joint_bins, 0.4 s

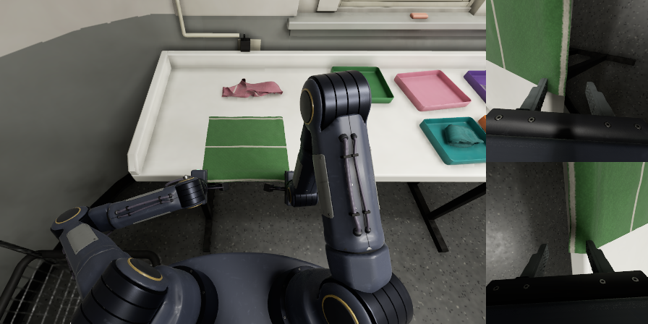R joints -23 62 -25 127 5 -38 -85, 449 -164 -7, 58 0 -82, 82 0 58, 58. L joints 58 101 65 126 -154 86 -17, 453 145 -6, 58 0 -82, -82 1 -58, 59. Torso joints 597. Base. Head 0 56. Camera 44 1 749, 56 0 -83, 0 -100 0

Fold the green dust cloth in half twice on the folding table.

129 130 129 128 129 117 130 102 126 122 121 129 119 121 138 118 128 128 128 128 128 128
